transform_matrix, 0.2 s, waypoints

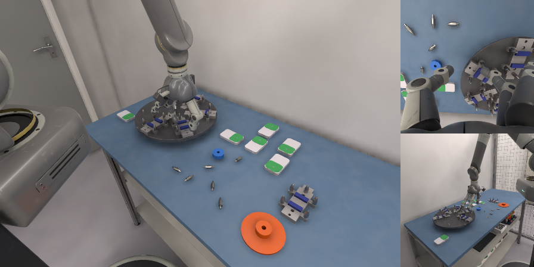R 457 -193 130, 1 0 -100, 52 85 0, 61, tips 0 -43 176, 30 125 157, 0 42 178, -30 122 159. Base. Camera -147 -376 556, 78 16 -61, 17 -98 -5
matrix: -0.852 0.523 0.006 0.457 0.523 0.852 -0.001 -0.193 -0.005 0.002 -1.000 0.130; gripper: 0.061; thumb: 0.000 -0.043 0.176; index: 0.030 0.125 0.157; middle: 0.000 0.042 0.178; ring: -0.030 0.122 0.159
base: 0.000 0.000 0.000

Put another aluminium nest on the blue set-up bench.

matrix: -0.856 0.517 0.005 0.481 0.517 0.856 0.001 -0.146 -0.004 0.003 -1.000 0.130; gripper: 0.062; ring: -0.030 0.125 0.157
